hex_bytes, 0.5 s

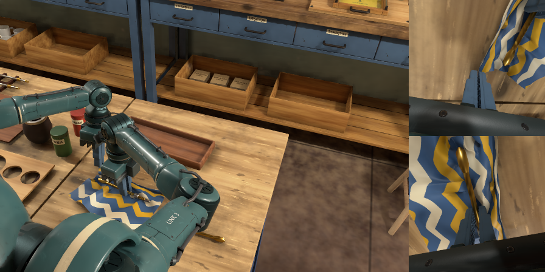R -183 802 745, 0 100 0, 46 0 89, 8. L -271 791 840, -6 98 -19, -31 -20 -93, 2. Base. Camera 816, 2 63 77, 100 -4 0

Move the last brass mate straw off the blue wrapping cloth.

7FF7FE791800800800EFE800800800800800800FFA800800800
